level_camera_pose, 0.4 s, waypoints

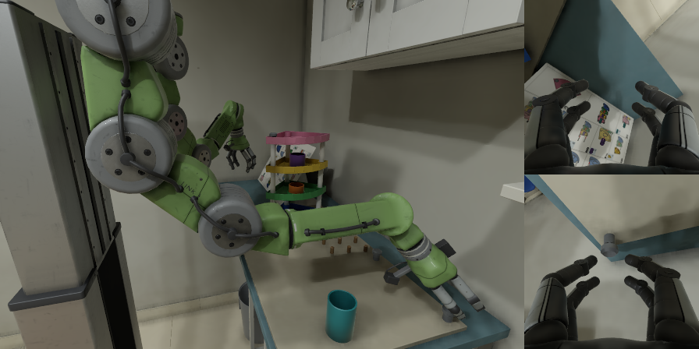R 409 409 441, 67 74 -6, 9 0 100, 39, tips 18 -28 147, 18 27 147, -18 28 147, -18 -27 147. L -91 310 1129, 11 98 17, -84 0 55, 66, tips 18 41 147, 18 -41 147, -18 -41 147, -18 41 147. Base. Camera 478, 0 29 96, 100 0 0
R602602360567574494509500600039t500500500i500500500m500500500r500500500 L477578532511598517416500555066t500500500i500500500m500500500r500500500 B500500500

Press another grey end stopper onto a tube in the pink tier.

R602606360567574494509500600024t500506500i500494500m500494500r500505500
